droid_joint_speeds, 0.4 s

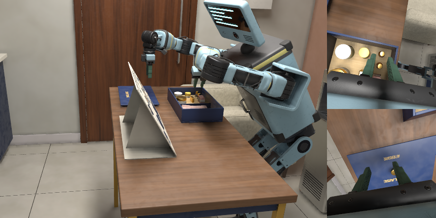R joints 132 40 -83 80 -85 104 -139, 589 -271 120, -1 0 -100, -1 100 0, 55. L joints 137 10 -88 117 -86 59 20, 337 -126 98, 0 -50 -86, -100 0 0, 29. Torso joints 329. Base. Camera 843 1507 589, -18 -92 -35, -98 18 4

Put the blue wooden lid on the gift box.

[-0.05, -0.39, -0.05, -0.61, -0.11, -0.08, -0.24, 0.53, 0.07, 0.29, 0.17, 0.07, 0.28, 0.15, -0.23, 0.66, 0.001, 0.000, 0.000, 0.000]
